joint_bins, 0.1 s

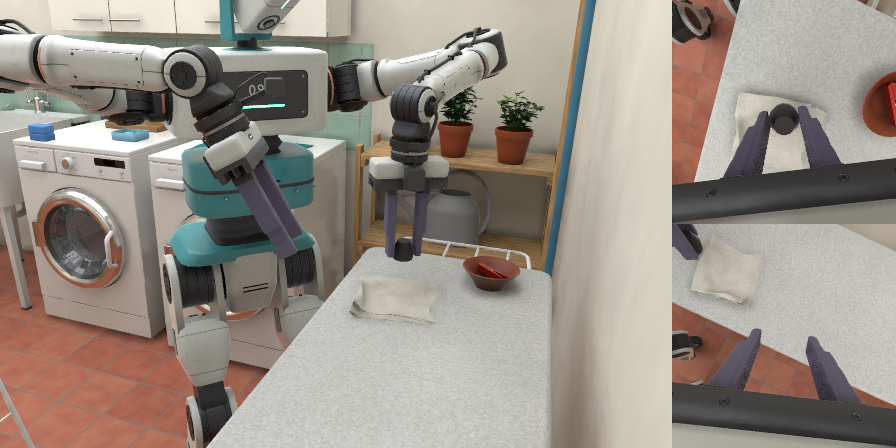R joints 112 40 -105 98 -70 60 -8, 526 -84 1050, 22 41 -88, 88 -47 0, 60. L joints 112 39 -114 108 104 -77 48, 431 170 956, -1 0 -100, 26 97 0, 38. Torso joints 372. Camera 1225 -338 1345, -85 40 -35, 42 91 1

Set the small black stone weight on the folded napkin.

128 128 128 128 128 128 128 121 124 118 130 115 129 128 125 50 128
